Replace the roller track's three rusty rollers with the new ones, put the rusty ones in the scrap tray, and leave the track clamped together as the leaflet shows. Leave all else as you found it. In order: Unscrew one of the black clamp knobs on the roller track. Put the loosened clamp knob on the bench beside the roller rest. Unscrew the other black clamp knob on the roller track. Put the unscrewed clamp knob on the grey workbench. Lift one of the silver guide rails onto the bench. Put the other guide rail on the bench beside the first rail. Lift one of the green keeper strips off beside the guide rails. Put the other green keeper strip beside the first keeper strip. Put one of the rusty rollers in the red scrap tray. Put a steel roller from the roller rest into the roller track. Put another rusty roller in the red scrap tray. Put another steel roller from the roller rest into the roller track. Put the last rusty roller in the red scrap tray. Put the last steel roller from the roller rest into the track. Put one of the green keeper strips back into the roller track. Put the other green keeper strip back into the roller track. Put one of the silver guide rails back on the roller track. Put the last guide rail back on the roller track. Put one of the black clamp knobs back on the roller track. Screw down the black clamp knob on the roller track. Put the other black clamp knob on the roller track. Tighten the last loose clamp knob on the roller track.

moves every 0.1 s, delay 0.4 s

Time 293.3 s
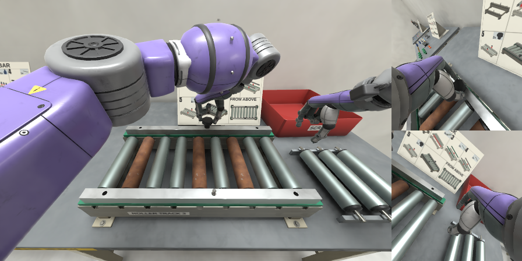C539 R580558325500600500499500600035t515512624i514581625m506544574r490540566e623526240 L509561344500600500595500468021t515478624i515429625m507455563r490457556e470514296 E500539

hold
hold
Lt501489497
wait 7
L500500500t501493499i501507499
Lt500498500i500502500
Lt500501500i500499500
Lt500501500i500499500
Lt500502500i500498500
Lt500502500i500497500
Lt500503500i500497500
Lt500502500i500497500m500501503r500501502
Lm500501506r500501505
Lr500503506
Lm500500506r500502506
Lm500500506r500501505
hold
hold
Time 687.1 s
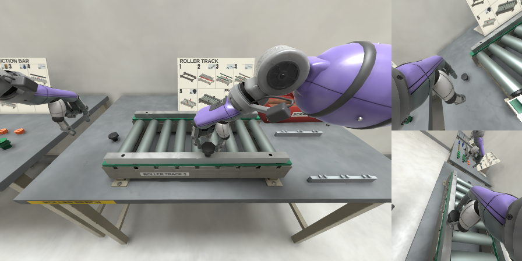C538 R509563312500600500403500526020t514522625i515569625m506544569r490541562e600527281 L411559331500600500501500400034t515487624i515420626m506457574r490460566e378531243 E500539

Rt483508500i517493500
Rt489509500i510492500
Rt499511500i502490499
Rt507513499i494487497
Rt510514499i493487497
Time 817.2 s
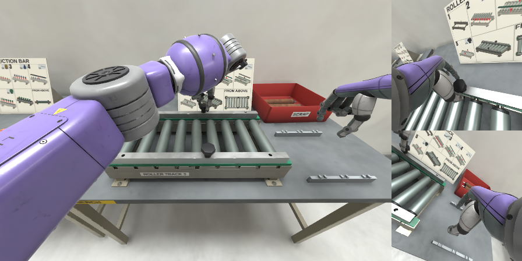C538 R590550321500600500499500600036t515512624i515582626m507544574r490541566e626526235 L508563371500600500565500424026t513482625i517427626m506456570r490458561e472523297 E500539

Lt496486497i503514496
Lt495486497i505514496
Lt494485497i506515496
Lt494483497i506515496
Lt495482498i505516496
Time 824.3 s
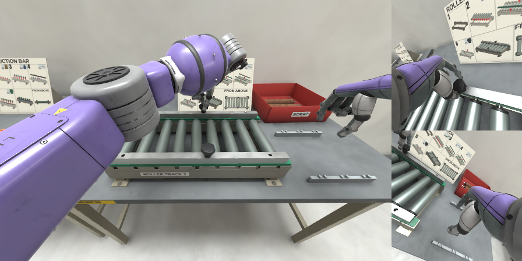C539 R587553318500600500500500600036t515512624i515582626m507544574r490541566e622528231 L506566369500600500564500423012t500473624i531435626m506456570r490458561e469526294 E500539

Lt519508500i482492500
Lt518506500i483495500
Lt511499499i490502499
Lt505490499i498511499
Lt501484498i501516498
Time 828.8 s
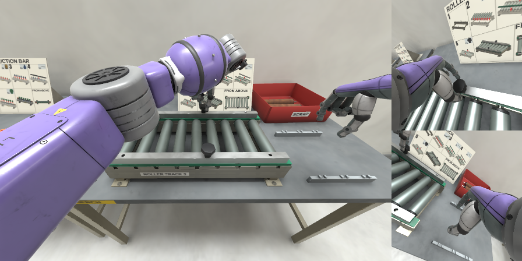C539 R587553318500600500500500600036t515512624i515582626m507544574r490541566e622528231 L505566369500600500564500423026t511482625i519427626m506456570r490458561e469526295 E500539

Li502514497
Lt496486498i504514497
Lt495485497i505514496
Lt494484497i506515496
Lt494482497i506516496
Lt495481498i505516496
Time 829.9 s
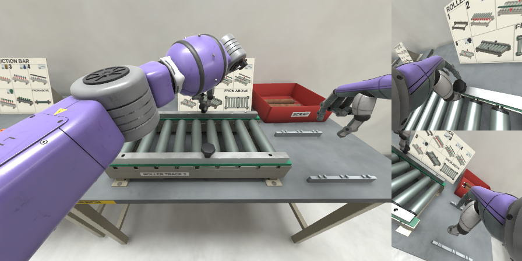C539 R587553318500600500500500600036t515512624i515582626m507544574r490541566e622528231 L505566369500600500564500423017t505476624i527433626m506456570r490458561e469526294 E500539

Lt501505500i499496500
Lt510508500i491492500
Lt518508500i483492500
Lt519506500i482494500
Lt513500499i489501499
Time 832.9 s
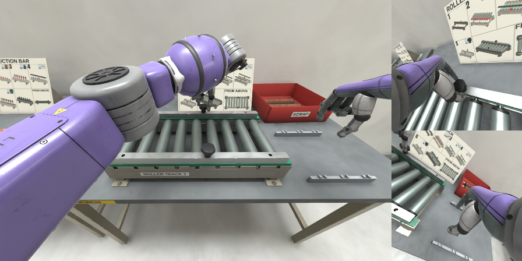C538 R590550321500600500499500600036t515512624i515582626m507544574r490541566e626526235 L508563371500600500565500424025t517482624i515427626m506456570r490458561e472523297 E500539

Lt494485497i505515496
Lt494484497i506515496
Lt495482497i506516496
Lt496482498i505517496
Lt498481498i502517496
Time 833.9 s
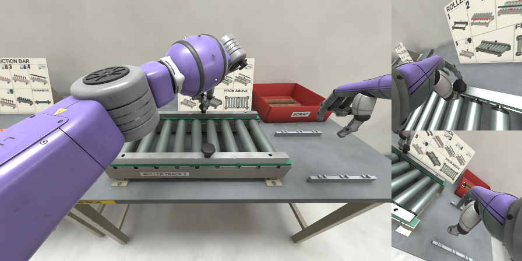C539 R587553318500600500500500600036t515512624i515582626m507544574r490541566e622528231 L505566369500600500564500423014t502474624i530434626m506456570r490458561e469526294 E500539

Lt512508500i489492500
Lt519508500i482492500
Lt518506500i483495500
Lt511499500i490503500
Lt505490499i498511499
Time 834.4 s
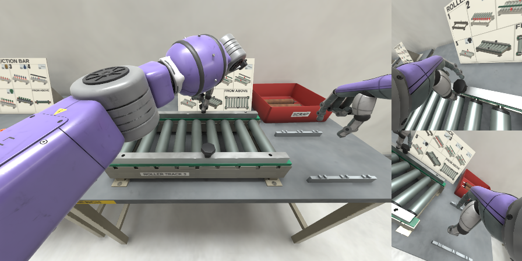C538 R590550321500600500499500600036t515512624i515582626m507544574r490541566e626526235 L508563371500600500565500424016t496475624i534433626m506456570r490458561e472523297 E500539

Lt501484498i501516497
Lt497485498i502515497
hold
Lt496486497i504514496
Lt495485497i505515496
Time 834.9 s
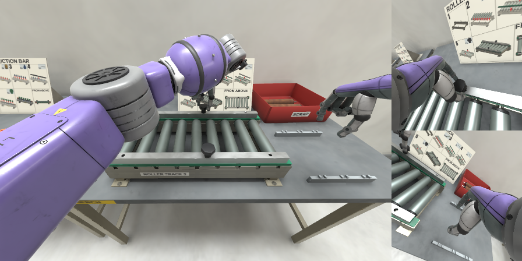C538 R590550321500600500499500600036t515512624i515582626m507544574r490541566e626526235 L508563371500600500565500424023t517480624i515429626m506456570r490458561e472523297 E500539

Lt494484497i506515496
Lt494483497i506516496
Lt495482498i505517496
Lt497481498i503517496
Lt499482498i500517496
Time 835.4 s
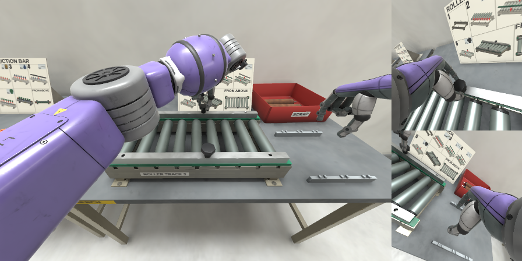C539 R587553318500600500500500600036t515512624i515582626m507544574r490541566e622528231 L505566369500600500564500423021t513479625i519431626m506456570r490458561e469526294 E500539

Lt495497500i503504500
Lt495501500i503500500
Lt495504500i503498500
Lt500505500i500496500
L500501500t508508500i492493500
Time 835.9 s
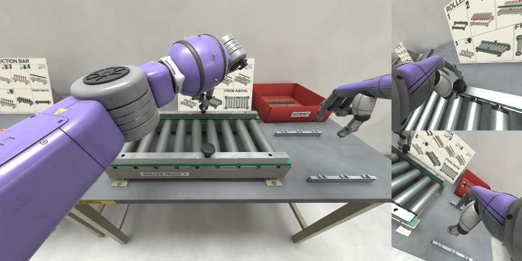C539 R587553318500600500500500600036t515512624i515582626m507544574r490541566e622528231 L505566369500600500564500423012t500472624i532436626m506456570r490458561e469526294 E500539

Lt517509500i484492500
Lt519507500i481494500
Lt514501500i487499500
Lt507493499i495507499
Lt503486498i501514498
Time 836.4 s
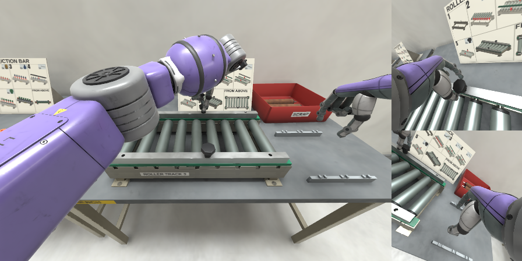C538 R590550321500600500499500600036t515512624i515582626m507544574r490541566e626526235 L508563371500600500565500424020t500478625i530430626m506456570r490458561e472523297 E500539

Lt501484497i502516497
Lt497486498i502514497
Lt496486497i503514496
Lt495485497i504514496
Lt495484497i506514496
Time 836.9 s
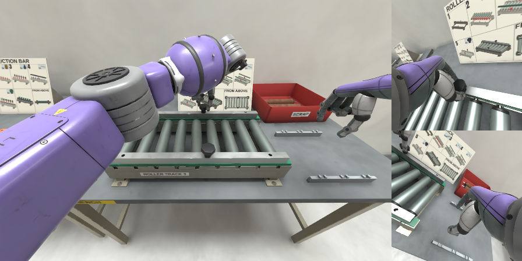C539 R587553318500600500500500600036t515512624i515582626m507544574r490541566e622528231 L505566369500600500564500423022t517479624i515430626m506456570r490458561e469526295 E500539

Lt494483497i506515496
Lt495482498i506516496
Lt496481498i503517496
Lt498481498i501517496
Li498517496
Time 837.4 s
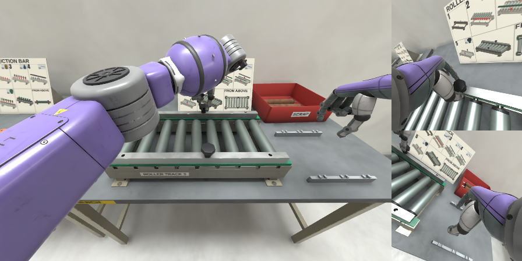C539 R587553318500600500500500600036t515512624i515582626m507544574r490541566e622528231 L505566369500600500564500423020t511479624i520431626m506456570r490458561e469526294 E500539

Lt496499500i504502500
Lt495502500i504499500
Lt497504500i502497500
Lt504507500i495494500
Lt513509500i487492500
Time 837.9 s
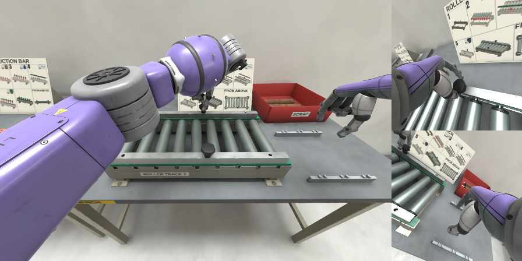C539 R587553318500600500500500600036t515512624i515582626m507544574r490541566e622528231 L505566369500600500564500423011t499472624i532436626m506456570r490458561e469526294 E500539

Lt519508500i481493500
Lt517504500i485497500
Lt510496499i492504499
Lt504488498i499512498
Lt501484497i501516497
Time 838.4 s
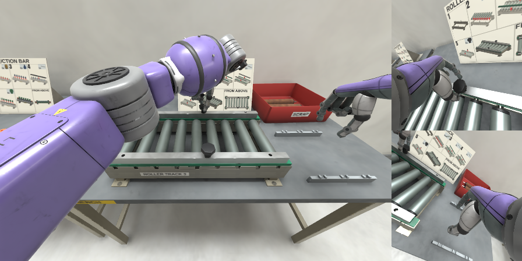C538 R590550321500600500499500600036t515512624i515582626m507544574r490541566e626526235 L508563371500600500565500424023t504480625i526429626m506456570r490458561e472523297 E500539

Lt497486498i502514498
Lt497486498i502514497
Lt496486498i503513497
Lt496485497i504514496
Lt495485497i505514496
Lt495484497i505514496
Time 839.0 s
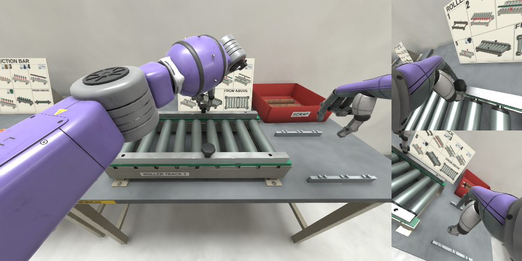C538 R590550321500600500499500600036t515512624i515582626m507544574r490541566e626526235 L508563371500600500565500424021t517479624i515431625m507456570r490458561e472524297 E500539

Lt496483497i504515496
Lt497483497i503515496
Lt498483498
Lt496499500i503501500
Lt496502500i502498500
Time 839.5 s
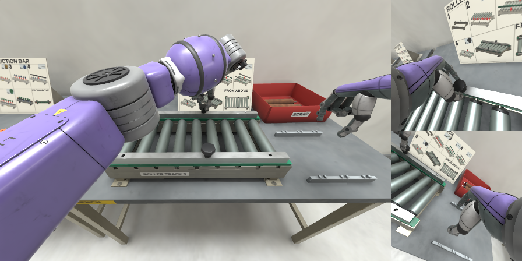C539 R587553318500600500500500600036t515512624i515582626m507544574r490541566e622528231 L505566369500600500564500423020t511479624i520431626m506456570r490458561e469526294 E500539

Lt496504500i502497500
Lt501504500i499496500
Lt507505500i493496500
Lt513504500i488496500
Lt514503500i488498500
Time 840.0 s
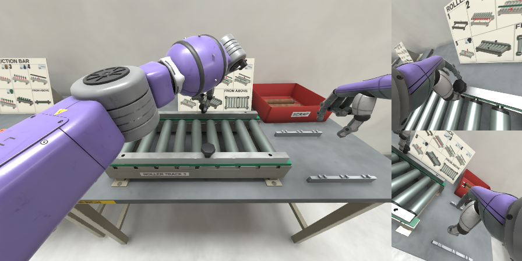C539 R587553318500600500500500600036t515512624i515582626m507544574r490541566e622528231 L505566369500600500564500423019t504477624i527431626m506456570r490458561e469526294 E500539

Lt509498500i493502500
Lt504491499i498509499
Lt501484498i501515498
Lt497485497i502515497
hold
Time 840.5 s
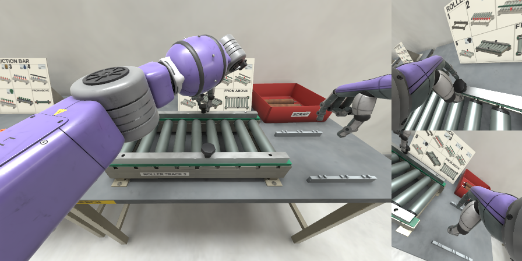C538 R590550321500600500499500600036t515512624i515582626m507544574r490541566e626526235 L508563371500600500565500424028t514483625i517426626m506456570r490458561e472524297 E500539

hold
Lt497486498
Li503514497
Lt496486497
hold
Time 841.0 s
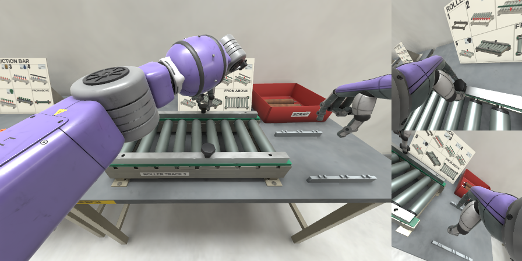C539 R587553318500600500500500600036t515512624i515582626m507544574r490541566e622528231 L505566369500600500564500423021t516479624i515431626m506456570r490458561e469526295 E500539

Li503514496
Lt497485497
Lt500486497i501513496
Lt500491499i501508498
Lt499500500i501499500
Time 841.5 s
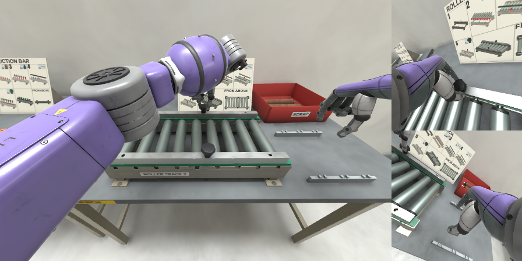C539 R587553318500600500500500600036t515512624i515582626m507544574r490541566e622528231 L505566369500600500564500424021t515479625i517431626m506456570r490458561e469526295 E500539

Lt498504500i501495500
Lt499504500
Lt500503500i498497500
Lt502501500i497499500
Lt503500500i497500500
Lt499500500i501500500
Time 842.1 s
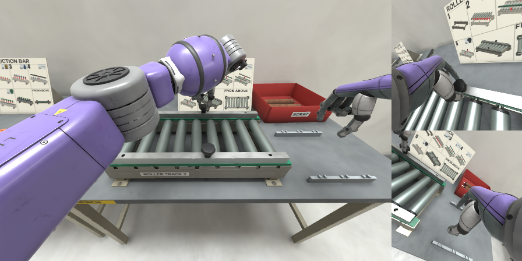C539 R587553318500600500500500600036t515512624i515582626m507544574r490541566e622528231 L505566369500600500564500423024t513481625i519429626m506456570r490458561e469526295 E500539

Lt500499500i499499500m500501503r500501502
Lt501499500m500501504r500502504
Lt502498500i498500500r500502504
Lt501494500i499505500
hold
Lt500498500i500506500
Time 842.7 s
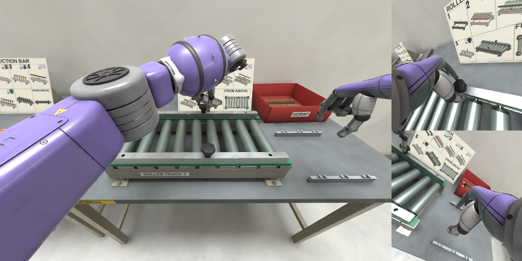C538 R590550321500600500499500600036t515512624i515582626m507544574r490541566e626526235 L508563371500600500565500424027t514483625i517426626m506456570r490458562e472523297 E500539

Lt500500499i500506500
Lt500494499i500506499
Lt501486497i502512497m500500498r500499498
Lt501479496i502517495m500500497r500500497
Lm500500497
Li502517495m500500497r500500497
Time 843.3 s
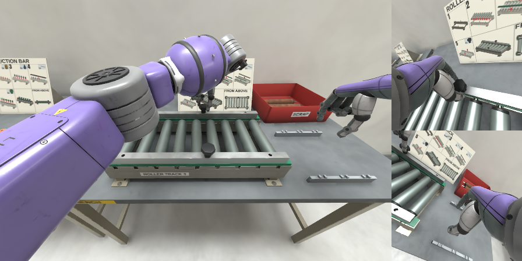C539 R587553318500600500500500600036t515512624i515582626m507544574r490541566e622528231 L505566369500600500564500423023t515481625i515430626m507457574r490460566e469526295 E500539

Lm500500497r500500497
Lm500500497
Lm500500497r500499497
hold
Lm500500497r500499497
hold
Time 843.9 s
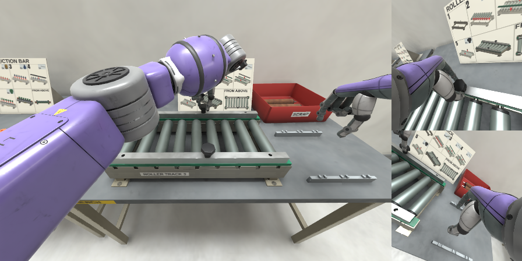C539 R587553318500600500500500600036t515512624i515582626m507544574r490541566e622528231 L505566369500600500564500423020t515479624i515431625m507457569r490460561e469526295 E500539

hold
Lm500499498r500499499
hold
hold
hold
hold
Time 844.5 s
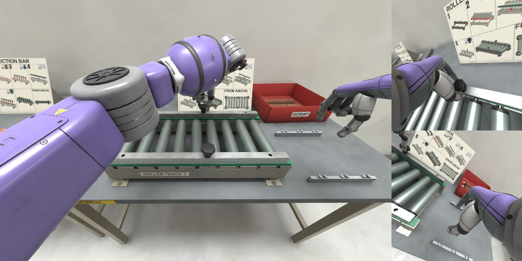C539 R587553318500600500500500600036t515512624i515582626m507544574r490541566e622528231 L505566369500600500564500423021t515479625i515431625m507456564r490458557e469526295 E500539

hold
Lt501484497i502515496m500500501r500500501
Lt500500499i500500499m500500502r500500502
Lt500505500i500495500m500500503r500501502
Lr500501502
Lm500500502r500501502
Lm500500502r500500502
Lr500500502
Lt500495500i500505500m500500502
Lt501486498i501513498r500500501
Lt501479497i502521496r500500501
Lt497479496i503521495m500500501
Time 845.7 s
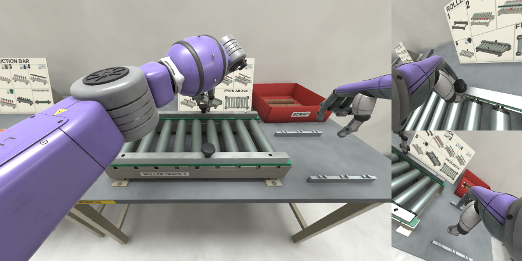C538 R590550321500600500499500600036t515512624i515582626m507544574r490541566e626526235 L508563371500600500565500424028t515484624i515426625m507456567r490459560e472524297 E500539

hold
Lt496479495i504520494r500500501
Li505521493
Lt496477495i505521493m500500501
Lt496476496i504521494
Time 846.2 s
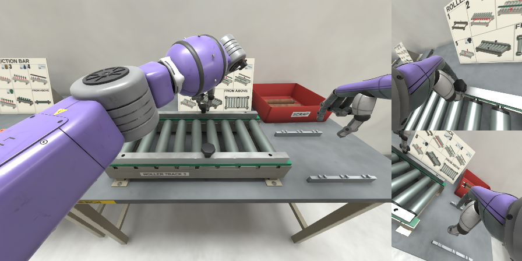C539 R587553318500600500500500600036t515512624i515582626m507544574r490541566e622528231 L505566369500600500564500423021t514479625i515431626m507456569r490459562e469526295 E500539

Lt498475496i503522493
Lt499475496
L500501500500500500500t501475496i499523493
Lt493496500i504505500
Lt493499500i504502500
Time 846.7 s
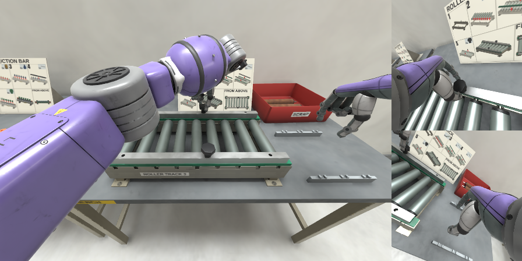C538 R590550321500600500499500600036t515512624i515582626m507544574r490541566e626526235 L508563371500600500565500424018t507477625i523432626m507456570r490459563e472523297 E500539

Lt492502499i503499500
Lt498504499i500497499
Lt506507500i494494500
Lt514509500i486492500
Lt517508500i483493500
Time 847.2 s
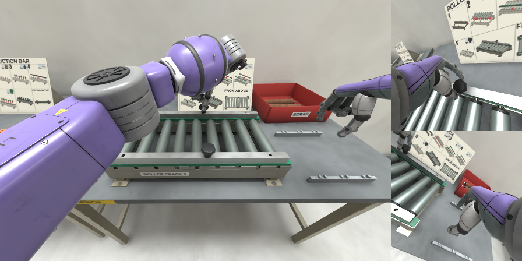C538 R590550321500600500499500600036t515512624i515582626m507544574r490541566e626526235 L508563371500600500566500425013t497473625i534436626m507456570r490459563e473523297 E500539

Lt513502499i487499499
Lt508492499i494509499
Lt504482497i500518497
Lt502478496i502521495
Lt498480496
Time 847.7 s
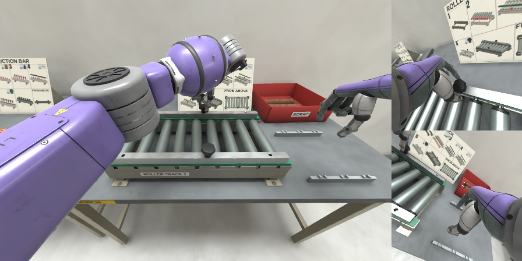C538 R590550321500600500499500600036t515512624i515582626m507544574r490541566e626526235 L508564371500600500565500424027t510483625i519427626m507456570r490459563e472524297 E500539

Lt497480495i503520494
Lt497479495i505520494
Lt496478496i505521494
Lt496477496i505521494
Lt496476496i503522493
Lt496475496i502523494
Lt498475496
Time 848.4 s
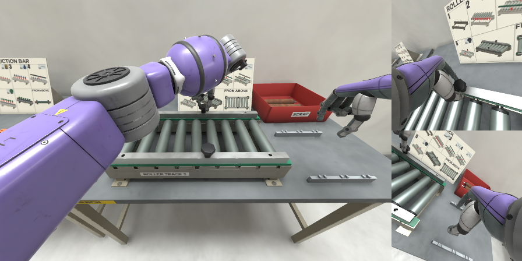C539 R587553318500600500500500600036t515512624i515582626m507544574r490541566e622528231 L505566369500600500565500424020t513479624i517431626m507456570r490459563e469526294 E500539

Lt499475496i497523493
Lt490496499i505504499
Lt489499498i506501499
Lt491500498i504499499
Lt501505499i497495499
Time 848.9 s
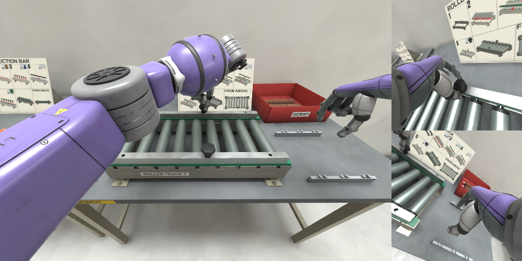C538 R590550321500600500499500600036t515512624i515582626m507544574r490541566e626526235 L508563371500600500566500425017t507476626i528434626m507456570r490459563e473523297 E500539

Lt510508500i489492500
Lt516508500i483493500
Lt516505500i485496500
Lt510497499i491504499
Lt505486498i498514498
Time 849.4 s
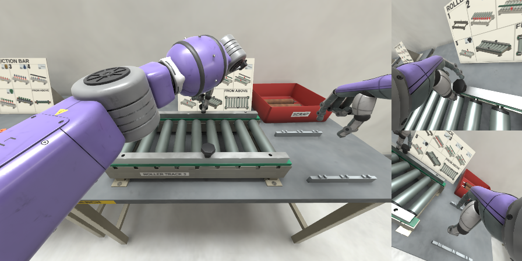C539 R587553318500600500500500600036t515512624i515582626m507544574r490541566e622528231 L505566369500600500565500424016t496475624i534434625m507456570r490459563e469526294 E500539

Lt502479496i501521496
Lt498480496i503521495
Lt497480496
Lt497480496i504520494
Lt496478496i504520494
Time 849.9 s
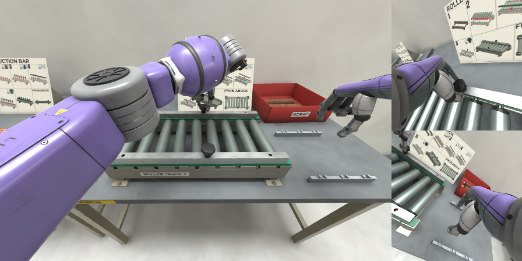C538 R590550321500600500499500600036t515512624i515582626m507544574r490541566e626526235 L508564371500600500565500424022t514480624i515430625m507456570r490459563e472524297 E500539

Lt496477496i505521494
Lt495476496
Lt495475496i503523494
Li501523493
Lt496474495i500524493
Lt486494498i505506499
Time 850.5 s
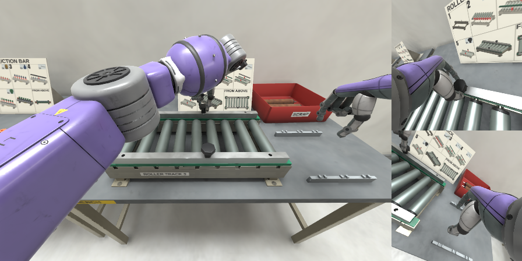C538 R590550321500600500499500600036t515512624i515582626m507544574r490541566e626526235 L508563371500600500566500425020t513478625i521431626m507456570r490459563e472523297 E500539

Lt486497498i505502499
Lt487499498i503499499
Lt497503499i499497499
L500499500t507507500i492493500
Lt515508500i485492500
